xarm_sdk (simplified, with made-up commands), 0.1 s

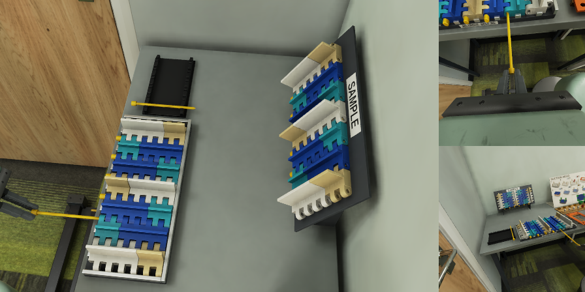R 130 349 842, 64 0 -77, 0 -100 0, 10. Base. Camera 568 16 1695, -5 53 -84, 99 10 0
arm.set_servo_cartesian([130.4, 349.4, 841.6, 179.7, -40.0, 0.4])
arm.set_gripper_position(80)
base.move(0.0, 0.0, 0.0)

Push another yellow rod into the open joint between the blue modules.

arm.set_servo_cartesian([160.4, 349.9, 842.0, 179.8, -40.0, 0.4])
arm.set_gripper_position(2)
base.move(0.0, 0.2, 0.0)
